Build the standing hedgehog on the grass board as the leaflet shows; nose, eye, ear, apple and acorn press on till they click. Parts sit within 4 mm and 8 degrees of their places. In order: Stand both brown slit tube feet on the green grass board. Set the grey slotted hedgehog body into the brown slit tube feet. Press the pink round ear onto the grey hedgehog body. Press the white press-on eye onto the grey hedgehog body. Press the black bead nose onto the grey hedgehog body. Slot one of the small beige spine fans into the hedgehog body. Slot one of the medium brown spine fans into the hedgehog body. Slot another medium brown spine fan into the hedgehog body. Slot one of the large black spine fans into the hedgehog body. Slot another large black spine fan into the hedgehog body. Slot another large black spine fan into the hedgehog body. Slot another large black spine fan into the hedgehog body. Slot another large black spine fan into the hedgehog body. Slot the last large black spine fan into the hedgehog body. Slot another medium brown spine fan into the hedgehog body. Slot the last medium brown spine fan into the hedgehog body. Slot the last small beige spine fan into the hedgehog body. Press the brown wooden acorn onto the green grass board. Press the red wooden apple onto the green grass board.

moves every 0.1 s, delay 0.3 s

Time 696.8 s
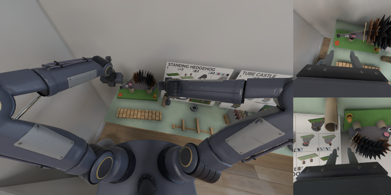C555 R530618363497568573400498498034e584539280 L452617361500591542600500500052e425533270 E500554

R521500503501491500500
R518499502501493500500
R510498501501496500500
hold
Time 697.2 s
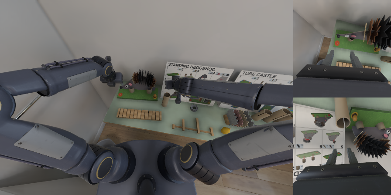C555 R538618365487567573401498485034e585537270 L452617361500591542600500500052e425533270 E500554

hold
hold
hold
R499500499
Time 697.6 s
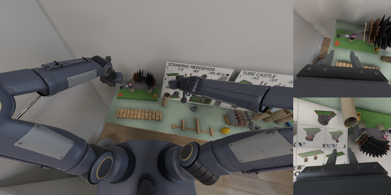C555 R541617366483566573402498480034e585536266 L452617361500591542600500500052e425533270 E500554

L499499499
hold
hold
hold
hold
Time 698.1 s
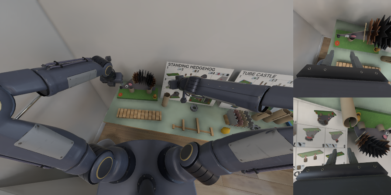C555 R541617366483566573402498480034e585536266 L452617361500591542600500500052e425533269 E500554

B500497500
B499492499
B499487498
R501499498 B498483498
B498478498
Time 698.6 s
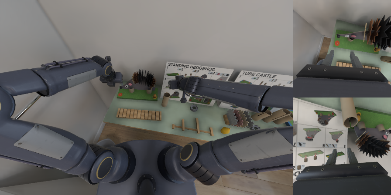C555 R541617366484566573402498480034e585536266 L452617361500591542600500500052e425533269 E500554

B497473498
B497469497
B497465496
B496461496
